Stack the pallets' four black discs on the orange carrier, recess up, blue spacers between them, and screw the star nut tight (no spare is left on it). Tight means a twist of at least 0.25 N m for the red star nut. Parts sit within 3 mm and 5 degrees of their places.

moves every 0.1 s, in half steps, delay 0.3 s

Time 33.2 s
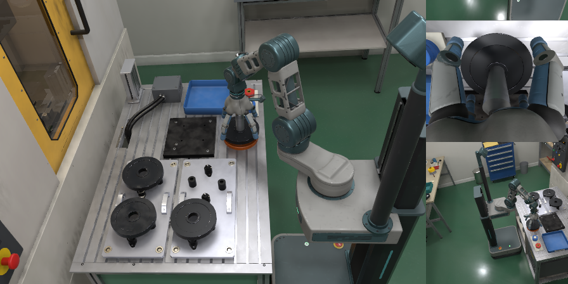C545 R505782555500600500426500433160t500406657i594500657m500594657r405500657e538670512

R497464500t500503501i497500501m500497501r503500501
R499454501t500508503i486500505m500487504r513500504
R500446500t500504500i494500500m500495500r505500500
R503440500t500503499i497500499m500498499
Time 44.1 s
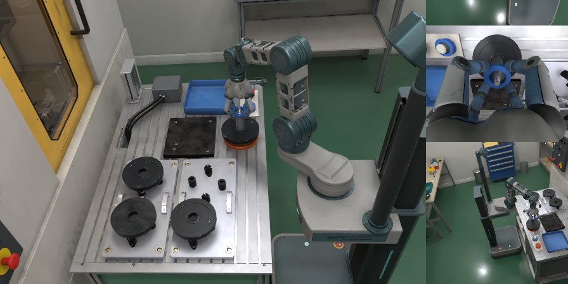C545 R506763555500600500426500433051t500466657i535500657m500536657r465500657e546667503

R501512499
R503512500
R503512500
R501510499
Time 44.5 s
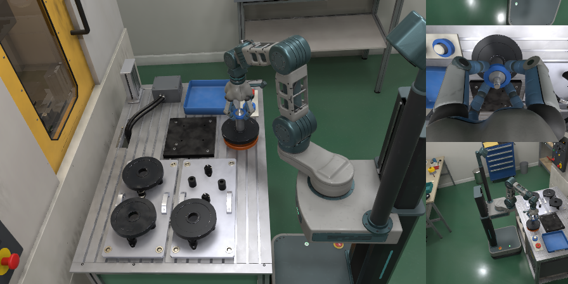C545 R506765555500600500426500433051t500466657i535500657m500536657r465500657e545668504

R501510499
R501512499
R501512499
R503512500
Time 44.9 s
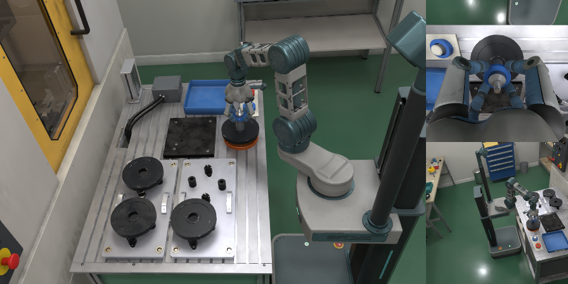C545 R506767555500600500426500433051t500466657i535500657m500536657r465500657e545668505

R501512499
R501512499
R501512499
R501514499
